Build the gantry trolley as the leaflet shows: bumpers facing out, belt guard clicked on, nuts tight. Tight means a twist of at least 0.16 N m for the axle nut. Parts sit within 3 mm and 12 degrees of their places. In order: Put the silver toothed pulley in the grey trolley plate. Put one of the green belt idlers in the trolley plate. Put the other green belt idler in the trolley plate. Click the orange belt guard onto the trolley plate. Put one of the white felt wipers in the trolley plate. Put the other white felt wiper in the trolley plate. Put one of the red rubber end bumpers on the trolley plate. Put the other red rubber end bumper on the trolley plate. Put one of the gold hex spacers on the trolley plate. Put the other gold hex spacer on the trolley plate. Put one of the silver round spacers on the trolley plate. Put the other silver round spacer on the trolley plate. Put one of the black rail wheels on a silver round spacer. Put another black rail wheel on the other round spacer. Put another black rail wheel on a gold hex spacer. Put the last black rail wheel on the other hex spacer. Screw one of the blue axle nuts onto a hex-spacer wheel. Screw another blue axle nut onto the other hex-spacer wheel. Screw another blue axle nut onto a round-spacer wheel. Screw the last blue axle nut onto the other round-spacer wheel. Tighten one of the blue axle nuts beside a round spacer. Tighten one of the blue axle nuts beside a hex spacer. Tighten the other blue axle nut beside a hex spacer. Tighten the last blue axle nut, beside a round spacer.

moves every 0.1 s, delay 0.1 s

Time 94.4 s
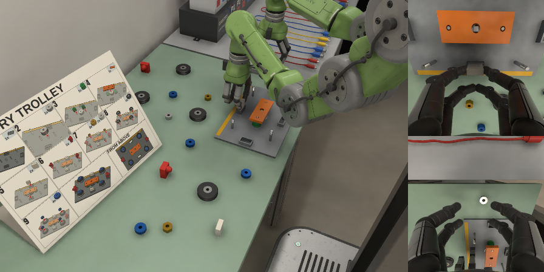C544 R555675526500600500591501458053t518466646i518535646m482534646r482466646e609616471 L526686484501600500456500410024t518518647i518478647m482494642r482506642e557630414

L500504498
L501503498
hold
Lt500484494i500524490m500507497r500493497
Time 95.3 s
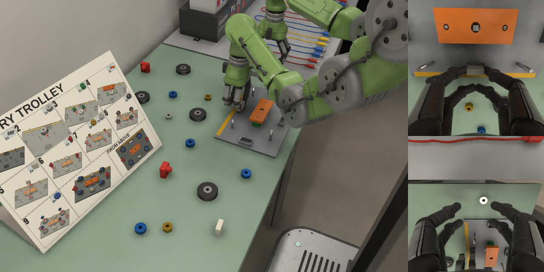C544 R555675526500600500591501458053t518466646i518535646m482534646r482466646e609616471 L526687484501600500457500410026t518519647i518478647m482493642r482506642e557630414

Lt500501500i500498500m500499500r500502500
Lt500502500i500498500m500498500r500502500
Lt500502500i500498500m500497500r500503500
Lt500508499i500492499m500487502r500514502
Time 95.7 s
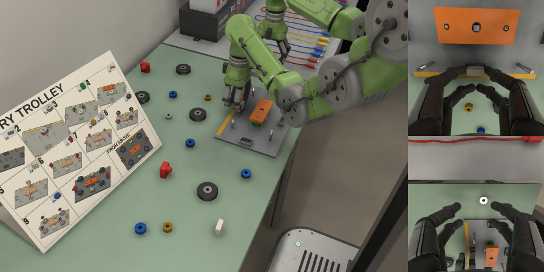C544 R555675526500600500591501458053t518466646i518535646m482534646r482466646e609616471 L526688484501600500457500410030t518521647i518476647m482492642r482508643e557630414

L500497498t500508499m500483503r500517503
L500486499i500495499m500484503r500516503
L500475500t500502500i500501500m500489502r500510502
L500472500i500502500
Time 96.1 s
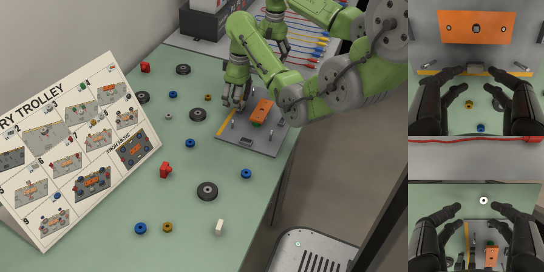C544 R555675526500600500591501458053t518466646i518535646m482534646r482466646e609616471 L526684484500600500457500410045t518529646i518469646m482476645r482525646e557630414

L501475499500501500500m500497501r500503501
L501484499
hold
hold
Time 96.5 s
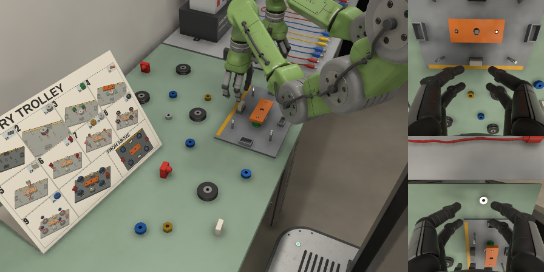C544 R555675526500600500591501458053t518466646i518535646m482534646r482466646e609616471 L526676484500600500456501410043t518529647i518471646m482471647r482528647e557629415

hold
B496500500
B483500500
B467500500
B457500501
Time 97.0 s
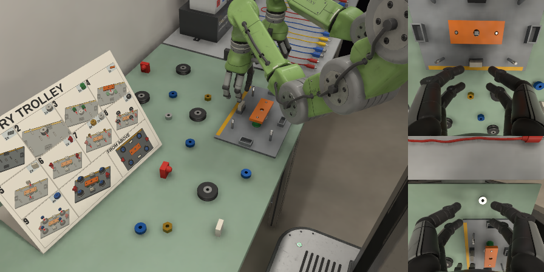C544 R558676525500600500591500459053t518466646i518535646m482534646r482466646e616616468 L529677483501600500456500410043t518529647i518471646m482471647r482529647e563629412

B455500501
B461500500
B476500500
hold
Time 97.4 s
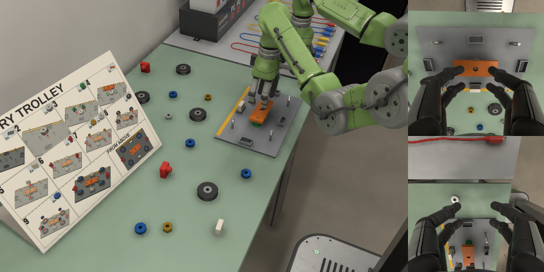C544 R576674516499600501591501459053t518466646i518535646m482534646r482466646e628616462 L547675474500600501456500410043t518529647i518471646m482471647r482529647e576629405

hold
hold
hold
hold
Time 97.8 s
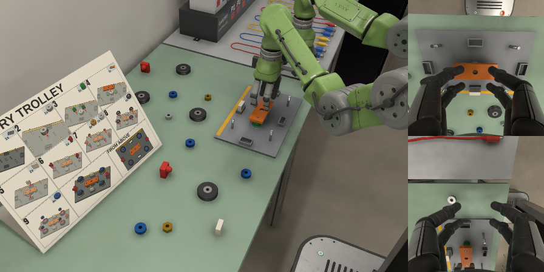C544 R574676517500600500591500459053t518466646i518535646m482534646r482466646e629616462 L545676475501600500457500410043t518529647i518471646m482471647r482529647e577629405

hold
hold
hold
hold
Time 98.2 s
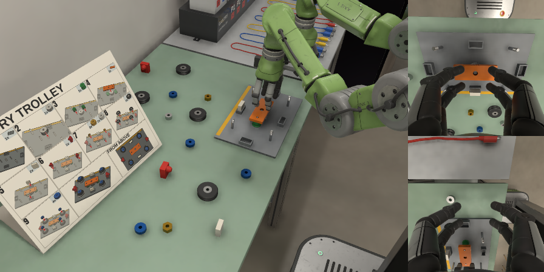C544 R576675516499600501591501459053t518466646i518535646m482534646r482466646e630616461 L547675474500600500456500410043t518529647i518471646m482471647r482529647e577629405

hold
L495500488
L492499473500499500500
L487501456
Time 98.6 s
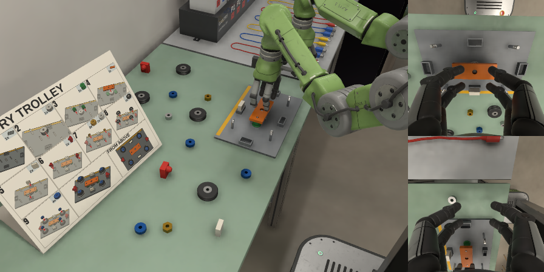C544 R575676517500600500591500459053t518466646i518535646m482534646r482466646e629616461 L544676471501600500457500410043t518529647i518471646m482471647r482529647e577631401

L481504445500498500500
L475505440500497500500
L472505440499497500500
L474505440499497500500
